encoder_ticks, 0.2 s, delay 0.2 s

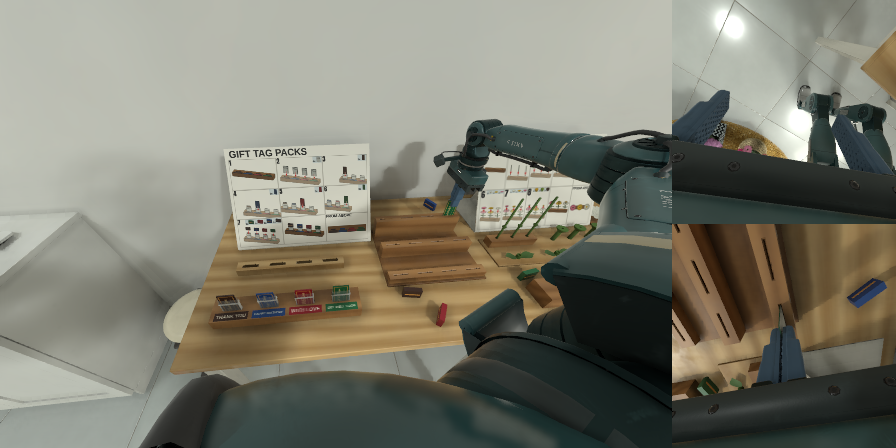R joints 98 76 -111 62 -82 80 -83, 423 -622 122, 0 0 -100, 93 -38 0, 0. L joints 81 84 -71 120 94 -99 36, 352 378 213, 0 0 -100, 0 -100 0, 110. Torso joints 379. Base. Head -28 42. Camera 103 -39 533, 65 -35 -67, -47 -88 0
3166,2913,789,2753,1112,2956,1106,0,2965,3008,1244,3413,3121,923,2456,110,379,0,0,2048,1728,2527

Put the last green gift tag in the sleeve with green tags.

3180,2915,797,2754,1104,2976,1106,0,2965,3008,1244,3413,3120,923,2455,110,379,0,0,2048,1729,2527
